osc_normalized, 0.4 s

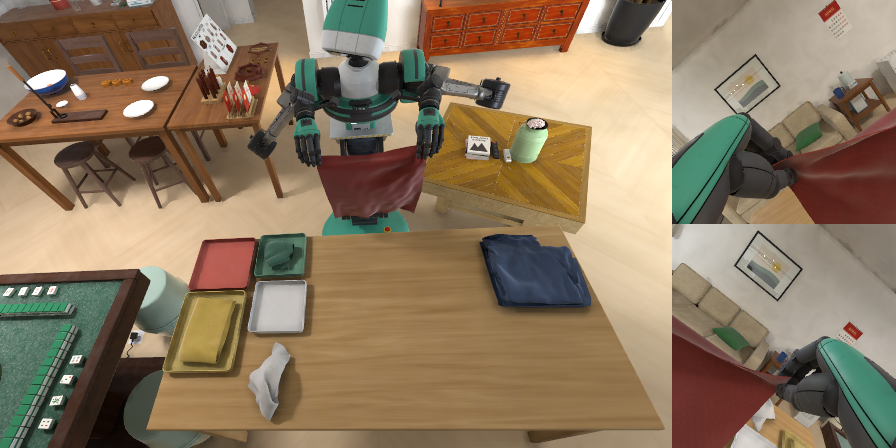R 504 -147 436, 57 8 -82, 81 12 57, 0, tips 14 53 122, 21 65 125, 4 65 125, -12 63 121, -27 65 109. L 514 171 446, 57 -8 -82, -81 11 -57, 0, tips 15 -40 125, 23 -51 126, 4 -50 126, -13 -47 121, -28 -49 109. Base. Camera 1277 -17 1108, -61 -8 -79, -1 100 -9

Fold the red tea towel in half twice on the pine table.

[-0.002, 0.000, 0.001, 0.000, 0.000, 0.000, 1.00, 0.000, 0.000, 0.000, 0.000, 0.000, 0.000, 0.000, 0.000, 0.000, 0.000, 0.000, 0.000, 0.000, 0.000, 0.000, -0.001, 0.001, -0.002, 0.000, 0.000, 0.000, 1.00, 0.000, 0.000, 0.000, 0.000, 0.000, 0.000, 0.000, 0.000, 0.000, 0.000, 0.000, 0.000, 0.000, 0.000, 0.000, -0.007, -0.001, 0.000]
